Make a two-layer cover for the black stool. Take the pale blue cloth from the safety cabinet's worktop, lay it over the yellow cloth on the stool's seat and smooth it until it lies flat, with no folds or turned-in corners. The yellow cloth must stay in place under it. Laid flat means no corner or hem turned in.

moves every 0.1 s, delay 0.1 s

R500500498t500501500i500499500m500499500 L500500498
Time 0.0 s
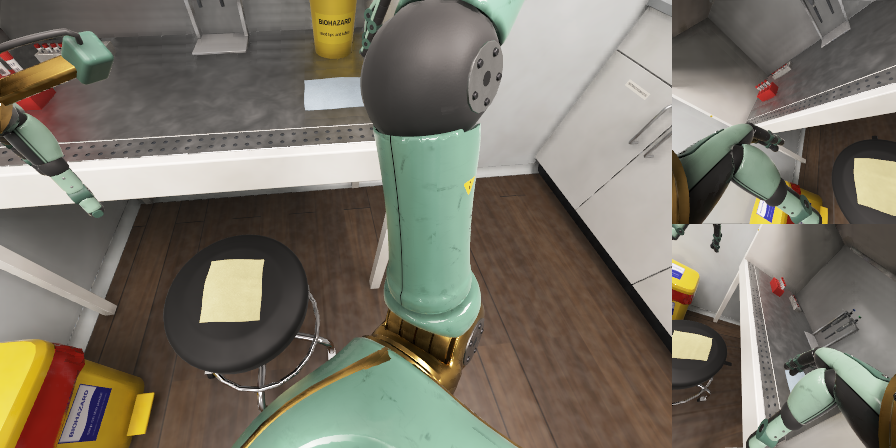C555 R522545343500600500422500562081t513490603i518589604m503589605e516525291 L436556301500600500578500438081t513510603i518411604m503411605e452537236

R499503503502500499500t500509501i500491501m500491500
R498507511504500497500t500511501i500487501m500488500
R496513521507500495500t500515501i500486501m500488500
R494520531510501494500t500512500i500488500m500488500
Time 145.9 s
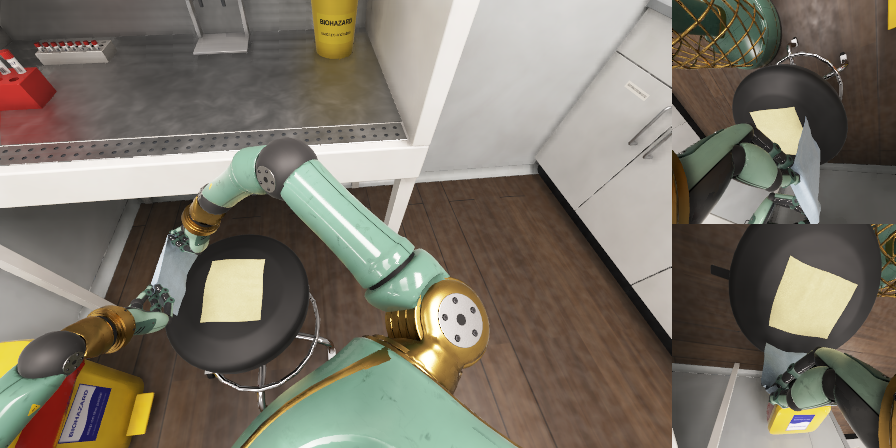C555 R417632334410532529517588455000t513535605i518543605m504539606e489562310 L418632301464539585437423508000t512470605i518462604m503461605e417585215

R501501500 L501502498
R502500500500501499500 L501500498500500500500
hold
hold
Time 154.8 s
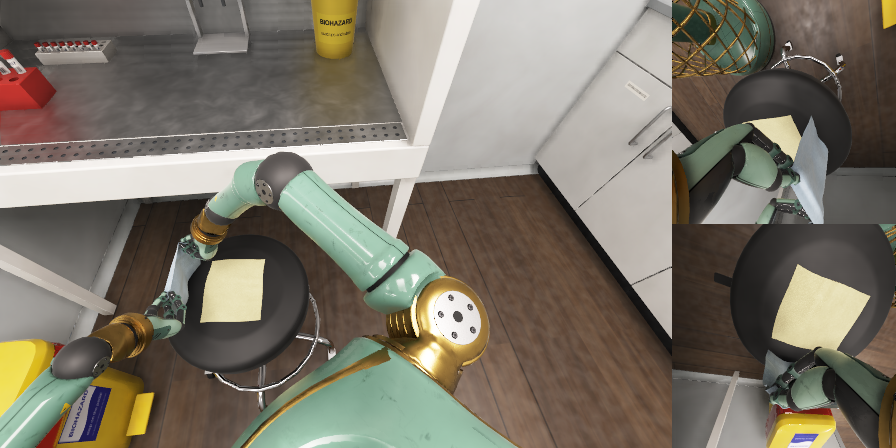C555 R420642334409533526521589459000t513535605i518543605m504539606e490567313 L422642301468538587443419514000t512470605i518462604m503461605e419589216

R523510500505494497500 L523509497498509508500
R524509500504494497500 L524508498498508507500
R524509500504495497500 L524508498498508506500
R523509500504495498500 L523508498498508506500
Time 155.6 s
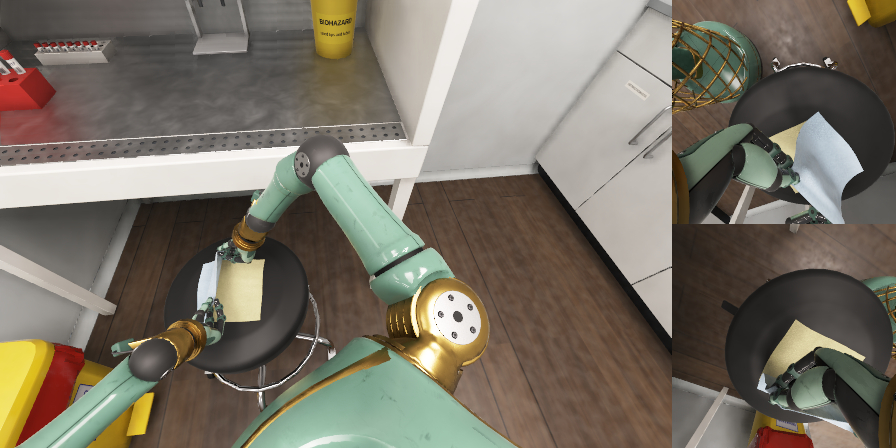C555 R438651334408538515534591477000t513535605i518543605m504539606e501568322 L441650301483537591466411530000t512469605i518462604m503461605e422593224

R519514500505494497500 L520513499498509507500
R518514500505493497500 L518514499498510507500
R518515500505492496500 L517515499498511508500
R516515500505492496500 L516515499499512508500
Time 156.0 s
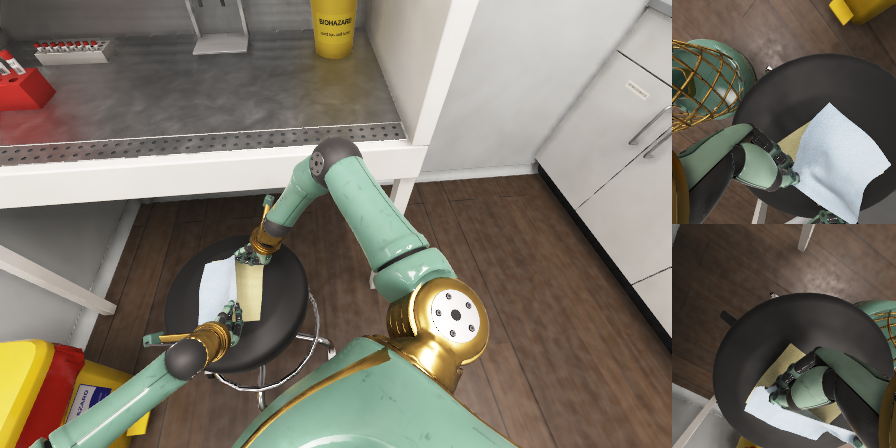C555 R446657335409541508540591487000t513535605i518543605m504539606e505572324 L449657302492539592481409537000t512469605i518462604m503461605e426596229

R513514500505493497500 L514514498499511507500
R510512500504494498500 L510512498499509506500e507508505
R505507499502496498500 L506507499499505504500
R502502499501499499500
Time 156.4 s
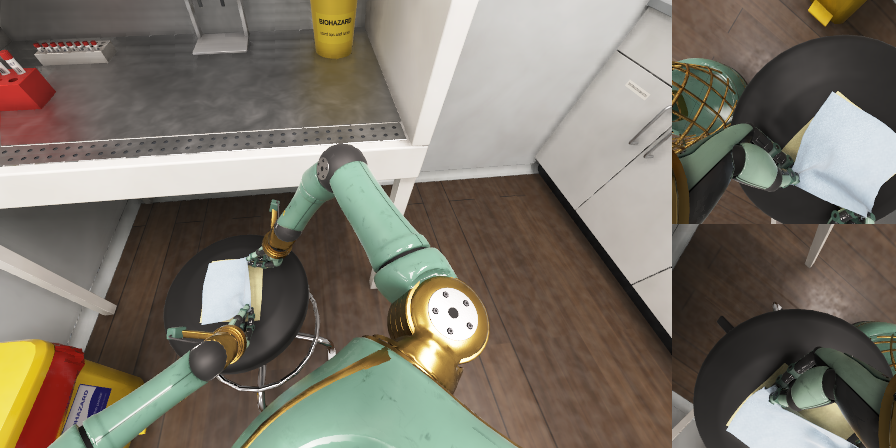C555 R450662335410544502544590496000t513535605i518543605m504539606e506575325 L454662302501540592495408540000t512469605i518462604m503461605e428599231

hold
hold
hold
hold
R500499499
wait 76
R501498499t501514495i499491497m500495497 L500499498t502484494i499507497m500504498
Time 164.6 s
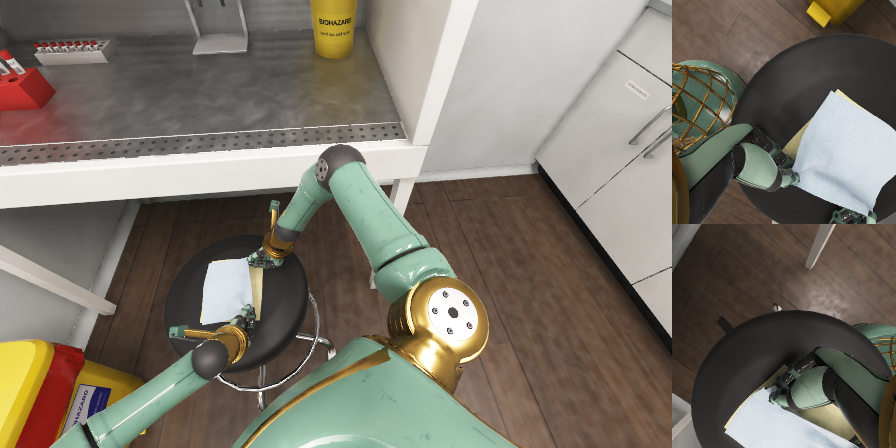C555 R450662335410544502544590496000t513535605i518543605m504539606e506575325 L454662302501540592495408540000t512469605i518462604m503461605e428599231

R501497499t500506497i499498499m499502498 L500498498t502491497i500499500m500497499
R500496499t500495499i499506500m499512501 L500497498t501501498i500489501m500489500
R501497499t499491499i499510500m499514500 L501498498t501505499m500488499
R506498500t500490500i500510500m500513500 L503498495t501507500i500485500m501487500
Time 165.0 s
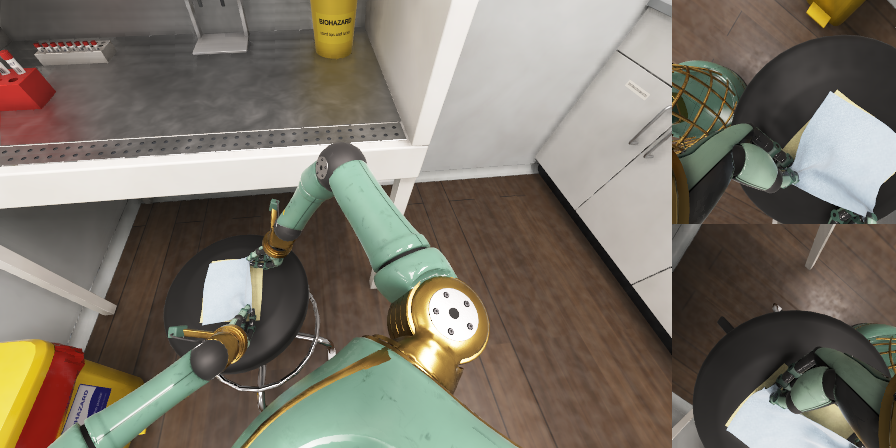C555 R450661335410544502544590496003t513532604i518548605m503548606e506574325 L454661302501540592495408540002t512469604i518456605m503453605e428598231

R513499501m500506499 L506498492i500489500m500493500
R518498502t500497500i500502500m500502499 L509499488t500503500i500494500
R519497503 L510498485i500499500
R519494503m500499500 L509494484m500501500
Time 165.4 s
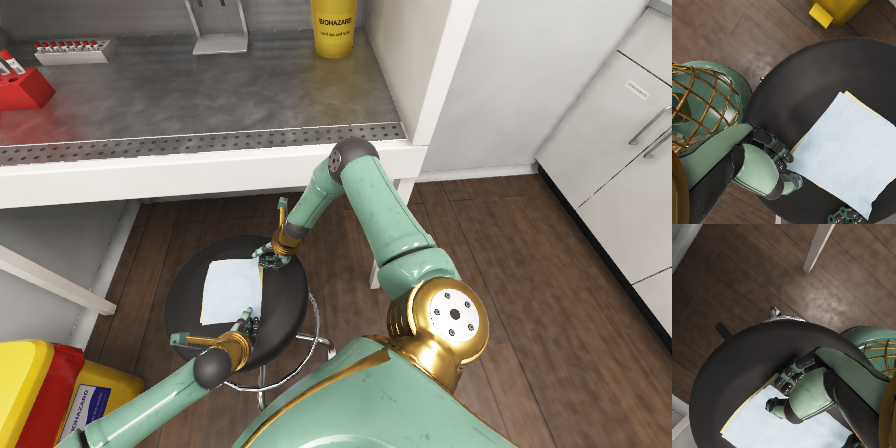C555 R457660336410544502544590496016t513525604i518554606m503554605e512573328 L457660297501540592495408540016t513475604i518446605m503446605e427599229

R517490503 L507490484
R515487502 L504487484
R513485502 L503485485
R512484502 L502484486
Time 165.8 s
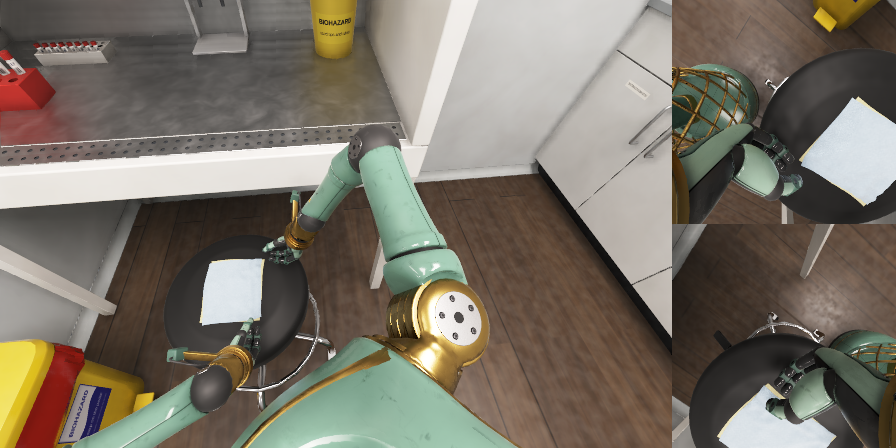C555 R463655338410544502544590496015t513525604i518553605m503553605e518567329 L459655291501540592495408540015t513475604i518447605m503447605e424597226

R511484501 L502484487
R510485501e503485497 L502486488
R509488501e501488497 L502488490
R505493500 L501493494
